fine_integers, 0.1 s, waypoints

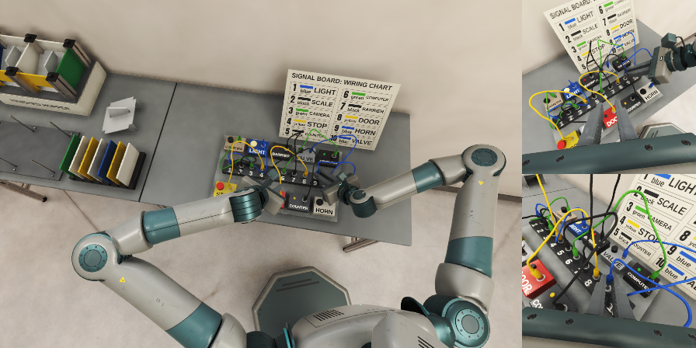R 587 -101 97, 68 22 -69, 31 -95 0, 12. L 525 95 269, 40 -41 -82, -71 -70 0, 25. Base. Camera 244 196 1157, 34 -6 -94, -19 -98 0
58709,-10073,9715,-27481,-4412,-11686,1233,52482,9497,26939,25749,-10749,8157,2456,0,0,0

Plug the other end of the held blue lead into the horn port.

58686,-10165,8919,-27489,-4467,-11648,0,52491,9489,26943,25834,-10600,8212,2456,18,-37,0
